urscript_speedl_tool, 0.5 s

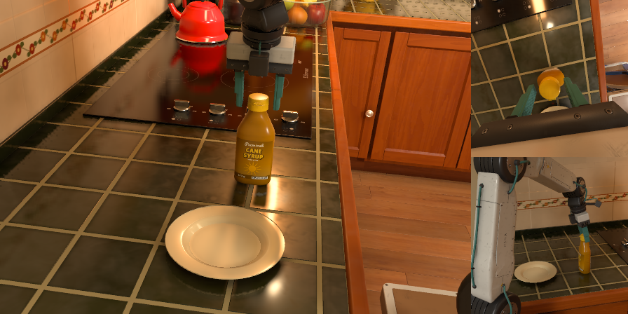R 59 344 873, 3 98 22, 99 0 -13, 56. Camera 511, 2 47 88, 100 -5 0

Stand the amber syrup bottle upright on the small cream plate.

speedl(in_tool([0.000, 0.000, 0.000, 0.00, 0.00, 0.00]), a=5)
rq_move(252)
